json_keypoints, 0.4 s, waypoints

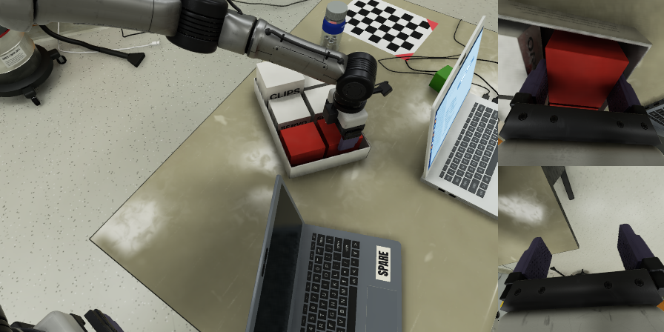R 444 66 312, 0 0 -100, 0 -100 0, 94. L 396 701 59, -1 -1 -100, 84 -54 0, 77. Base. Camera 588 197 735, -37 37 -86, 74 67 -3
{"right": {"points": [443.7, 65.7, 432.4, 443.8, 122.6, 312.3, 443.7, 8.6, 312.4]}, "left": {"points": [396.9, 701.6, 179.2, 437.1, 674.8, 59.1, 354.9, 727.0, 59.4]}, "base": [0.0, 0.0, 0.000]}

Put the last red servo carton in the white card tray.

{"right": {"points": [443.7, 65.9, 432.4, 443.8, 122.8, 312.4, 443.7, 8.8, 312.4]}, "left": {"points": [395.9, 702.3, 174.5, 440.7, 673.1, 54.5, 350.2, 730.7, 54.6]}, "base": [0.2, -0.1, 0.000]}
